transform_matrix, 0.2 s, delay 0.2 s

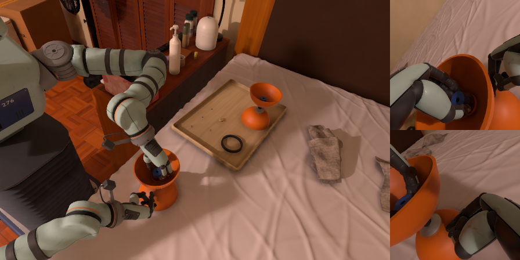R 609 101 52, -27 85 -46, 94 13 -33, 0, tips 18 37 67, 14 42 105, 5 37 62. L 608 142 115, 0 0 -100, -100 0 0, 18, tips 14 -23 104, 17 -54 105, 3 -53 105. Base. Camera 837 -127 687, -29 61 -74, 85 52 9
right matrix: 0.220 0.936 -0.275 0.609 0.516 0.127 0.847 0.101 0.828 -0.328 -0.455 0.052; gripper: 0.000; thumb: 0.018 0.037 0.067; index: 0.014 0.042 0.105; middle: 0.005 0.037 0.062
left matrix: 0.001 -1.000 -0.003 0.608 -1.000 -0.001 0.005 0.142 -0.005 0.003 -1.000 0.115; gripper: 0.018; thumb: 0.014 -0.023 0.104; index: 0.017 -0.054 0.105; middle: 0.003 -0.053 0.105
base: 0.000 0.000 0.000

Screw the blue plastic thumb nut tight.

right matrix: 0.223 0.935 -0.276 0.609 0.519 0.125 0.845 0.102 0.825 -0.331 -0.458 0.048; thumb: 0.018 0.037 0.068; index: 0.012 0.052 0.107
left matrix: -0.638 -0.770 -0.005 0.608 -0.770 0.638 0.005 0.143 -0.001 0.007 -1.000 0.114; gripper: 0.003; thumb: 0.013 -0.031 0.103; index: 0.017 -0.050 0.104; middle: 0.004 -0.051 0.104
